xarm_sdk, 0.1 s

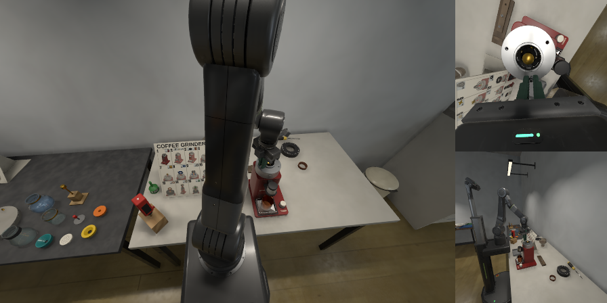R 341 -194 265, 0 0 -100, -88 -47 0, 8. Base. Camera -89 -8 817, 69 -6 -72, -8 -100 0
arm.set_servo_cartesian([341.3, -193.9, 264.9, -180.0, 0.0, -62.0])
arm.set_gripper_position(61)
base.move(0.0, 0.0, 0.0)

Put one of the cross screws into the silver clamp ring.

arm.set_servo_cartesian([341.8, -194.6, 263.0, -180.0, 0.0, -62.0])
arm.set_gripper_position(45)
base.move(-0.1, -0.1, 0.0)
